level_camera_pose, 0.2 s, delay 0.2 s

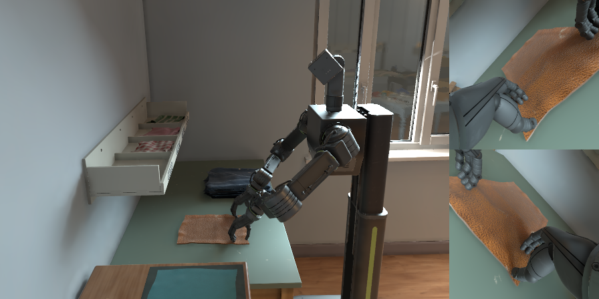R 58 849 1631, 0 100 0, -100 0 -9, 36, tips 12 15 104, 18 63 105, 4 64 105, -11 64 102, -23 66 92. L 46 850 1441, 0 100 0, 99 0 -12, 36, tips 13 -15 104, 18 -63 105, 4 -64 105, -11 -64 102, -23 -66 92. Base. Camera 867, -1 31 95, 100 2 0
R514712658500600500400500491036t500500500i500500500m500500500r500500500l500500500 L511713610500600500599500488036t500500500i500500500m500500500r500500500l500500500 B500500500

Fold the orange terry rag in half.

R514714658500600500400500491036r500499500 L512714610i500501500
